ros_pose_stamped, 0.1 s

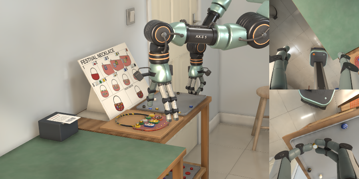R 104 -486 39, 0 1 -100, 93 36 0, 4, tips 0 -12 129, 12 9 130, -12 10 131. L 614 134 244, 0 0 -100, 0 -100 0, 126, tips 0 75 145, 12 -74 147, -12 -74 147. Base. Camera 1195 1283 699, -38 -88 -29, -91 41 -4
right_pose: {position: {x: 0.1041, y: -0.4860, z: 0.0391}, orientation: {x: -0.566, y: -0.824, z: -0.002, w: 0.001}}
right_gripper: {position: 0.0041}
right_thumb: {thumb_x: 0.0000, thumb_y: -0.0116, thumb_z: 0.1291}
right_index: {index_x: 0.0115, index_y: 0.0093, index_z: 0.1305}
right_middle: {middle_x: -0.0115, middle_y: 0.0098, middle_z: 0.1308}
left_pose: {position: {x: 0.6139, y: 0.1341, z: 0.2435}, orientation: {x: -1.000, y: 0.000, z: 0.001, w: 0.001}}
left_gripper: {position: 0.1261}
left_thumb: {thumb_x: 0.0000, thumb_y: 0.0751, thumb_z: 0.1454}
left_index: {index_x: 0.0115, index_y: -0.0741, index_z: 0.1465}
left_middle: {middle_x: -0.0115, middle_y: -0.0741, middle_z: 0.1465}
base: {forward: 0.0000, left: 0.0000, turn_left: 0.000}

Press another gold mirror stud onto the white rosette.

right_pose: {position: {x: 0.1477, y: -0.4672, z: 0.0419}, orientation: {x: -0.608, y: -0.794, z: -0.003, w: 0.002}}
right_gripper: {position: 0.0005}
right_thumb: {thumb_x: 0.0000, thumb_y: -0.0096, thumb_z: 0.1281}
right_index: {index_x: 0.0115, index_y: 0.0078, index_z: 0.1299}
right_middle: {middle_x: -0.0115, middle_y: 0.0086, middle_z: 0.1302}
left_pose: {position: {x: 0.6140, y: 0.1342, z: 0.2435}, orientation: {x: -1.000, y: 0.000, z: 0.001, w: 0.000}}
base: {forward: -0.0002, left: -0.0001, turn_left: 0.000}
